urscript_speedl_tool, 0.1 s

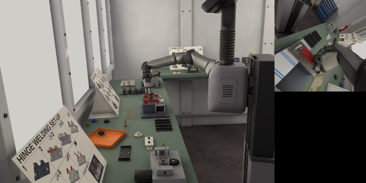R 61 436 1531, 0 100 0, 4 0 -100, 36, tips 13 14 105, 20 63 105, 5 63 105, -9 34 55. Base. Camera 1403, -1 25 97, 100 5 0

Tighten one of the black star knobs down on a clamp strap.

speedl(in_tool([-0.007, -0.001, 0.002, -0.03, -0.02, -0.54]), a=5)
rq_move(166)
set_thumb([0.000, 0.020, 0.000])
set_index([0.000, -0.023, 0.000])
set_middle([0.000, -0.023, 0.000])
set_ring([0.000, 0.000, 0.000])
set_base([0.000, 0.000, 0.00])
